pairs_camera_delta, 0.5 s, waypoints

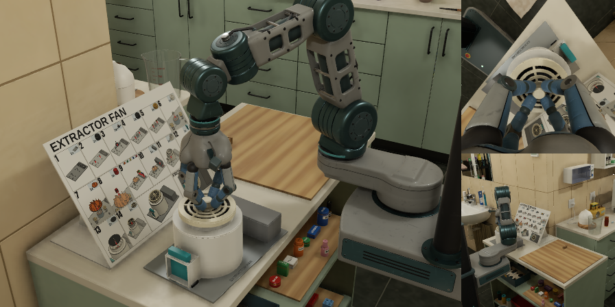R -48 92 1178, 1 88 48, -84 -25 47, 19, tips 0 -19 157, 21 0 157, 0 19 157, -18 0 156. Base. Camera 797, -1 -88 -47

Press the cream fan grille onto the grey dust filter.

position x=+0 y=+0 z=+0 rotation rx=+0.0 ry=-0.1 rz=+0.0 grip=+18 thumb thumb_x=+0 thumb_y=-11 thumb_z=+0 index index_x=+10 index_y=+0 index_z=+0 middle middle_x=+0 middle_y=+11 middle_z=+0 ring ring_x=-11 ring_y=+0 ring_z=+1 | base forward=+0 left=+0 turn_left=+0.0
